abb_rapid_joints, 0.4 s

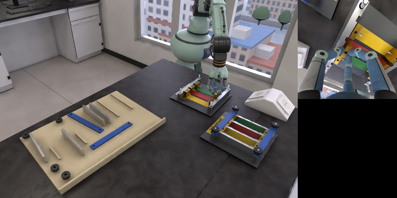R joints 51 63 49 8 62 123, 446 -539 76, 9 -1 -100, -100 -3 -9, 9, tips 0 -17 147, 8 8 144, -7 8 144. Torso joints 322. Base. Camera 855 -1503 733, -55 60 -58, 74 67 0
MoveAbsJ [51.4,63.5,49.0,7.6,61.6,123.4], vmax, fine, tool0;
g_MoveTo 9.2;
Set_thumb [0.0,-16.7,146.9];
Set_index [7.7,7.8,144.0];
Set_middle [-6.6,7.6,144.3];
Set_torso [321.5];
Set_base [0.0,0.0,0.0];

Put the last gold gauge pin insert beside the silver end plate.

MoveAbsJ [51.5,63.7,49.2,8.3,60.9,122.5], vmax, fine, tool0;
g_MoveTo 0.0;
Set_thumb [0.0,-6.1,141.9];
Set_index [3.3,2.6,141.0];
Set_middle [-1.7,0.5,140.5];
